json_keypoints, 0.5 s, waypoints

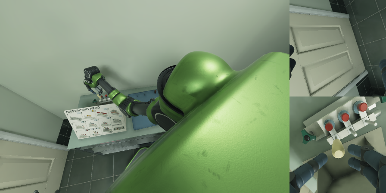R 707 -200 254, -8 1 -100, -88 -47 7, 31, tips 0 -25 146, 12 24 147, -12 23 147. L 427 422 110, 68 18 -71, -68 -18 -71, 126, tips 0 75 145, 12 -74 147, -12 -74 147. Base. Head -52 55. Camera 78 -57 919, 35 -45 -82, -79 -61 0
{"right": {"points": [716.7, -202.0, 373.9, 729.2, -188.2, 252.6, 684.4, -212.3, 256.0], "thumb": [0.0, -24.7, 145.8], "index": [11.5, 23.6, 146.7], "middle": [-11.5, 23.1, 146.7]}, "left": {"points": [345.1, 399.9, 194.5, 377.4, 408.5, 58.0, 477.0, 435.3, 161.5], "thumb": [0.0, 75.2, 145.4], "index": [11.5, -74.1, 146.5], "middle": [-11.5, -74.1, 146.5]}, "base": [0.0, 0.0, 0.000], "head": [-0.909, 0.959]}

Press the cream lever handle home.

{"right": {"points": [717.8, -201.5, 347.4, 730.3, -187.6, 226.1, 685.5, -211.8, 229.5], "thumb": [0.0, -24.6, 145.8], "index": [11.5, 23.4, 146.6], "middle": [-11.5, 23.2, 146.6]}, "left": {"points": [345.2, 399.8, 194.2, 377.5, 408.4, 57.8, 477.1, 435.2, 161.2]}, "head": [-0.907, 0.959]}
